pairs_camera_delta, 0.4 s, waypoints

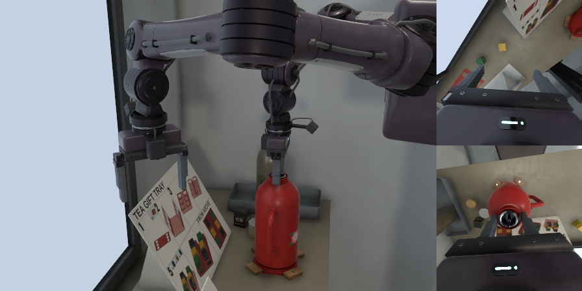R 162 82 1253, 2 95 32, -26 32 -91, 51. L -127 85 910, 2 94 33, 90 -16 40, 110. Base. Camera 761, -1 -94 -33

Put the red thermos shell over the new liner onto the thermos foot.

R: position x=+0 y=-1 z=+1 rotation rx=+1.5 ry=+47.9 rz=+17.0 grip=-10 | L: position x=+0 y=+0 z=+0 | base forward=+0 left=+0 turn_left=+0.0
